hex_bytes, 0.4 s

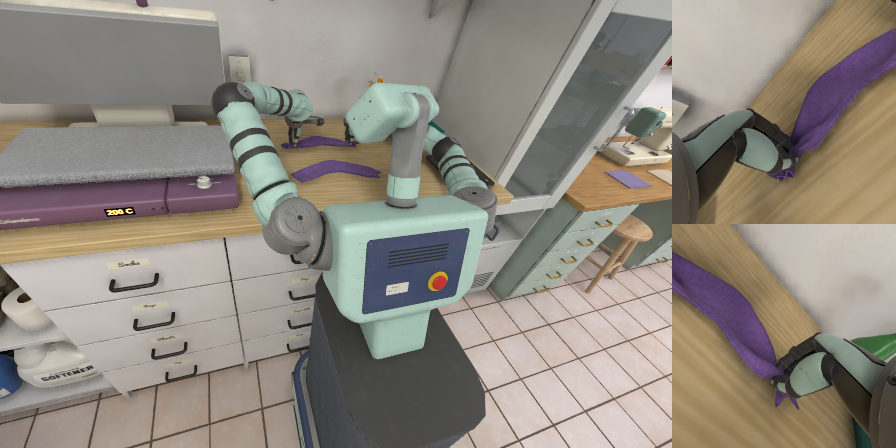R 119 529 1076, 0 100 0, -28 0 96, 1, tips 13 33 103, 18 47 104, 3 46 104. L -86 529 1016, 0 100 0, 28 0 -96, 2, tips 13 -31 104, 18 -45 105, 3 -46 105. Base. Camera 1133, 8 66 75, 99 -13 0

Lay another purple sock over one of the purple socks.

7FC79D69B800800800FFF7F77DC81A80080F80E8027F4809804863696800800800FFF7F58258188037EC80D8057F7808800800800
